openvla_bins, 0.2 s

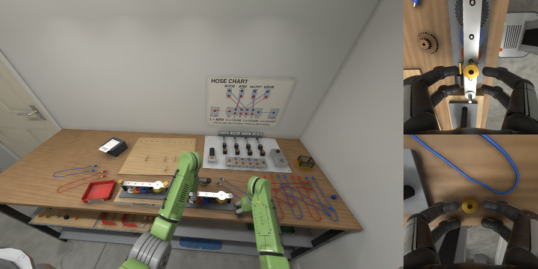R 231 408 727, 0 77 63, 100 4 -6, 36, tips 18 -26 130, 18 26 130, -18 26 130, -18 -26 130. L -47 304 727, 0 77 64, -7 63 -77, 37, tips 18 26 130, 18 -27 131, -18 -27 130, -18 27 130. Base. Camera 775, 0 -77 -63

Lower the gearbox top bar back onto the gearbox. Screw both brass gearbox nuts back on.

128 128 128 128 128 128 46 128 136 128 128 121 128 128 121 128 128 135 128 128 128 128 128 128 128 51 128 122 128 128 135 128 128 135 128 128 121 128 128 128 128
